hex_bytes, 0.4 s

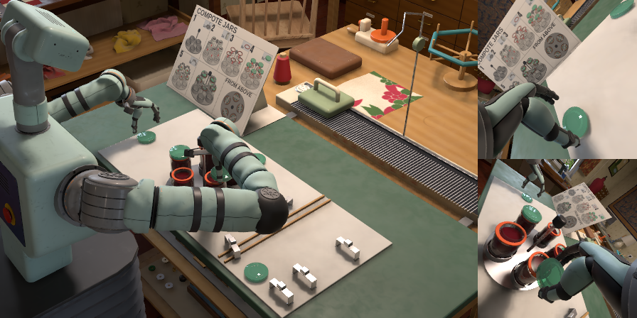R -57 1053 1362, 0 100 0, 10 0 100, 53, tips 13 6 104, 17 71 105, 3 71 105. L -300 1132 1703, 0 100 0, -71 0 -70, 72, tips 13 3 104, 18 -81 105, 3 -82 105. Base. Camera 1195, -1 60 80, 100 1 0

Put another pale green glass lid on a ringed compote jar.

8E790481C8008008008828008008008008008008008008007FC7FF8028008008001AB800800800800800800800800800800800800
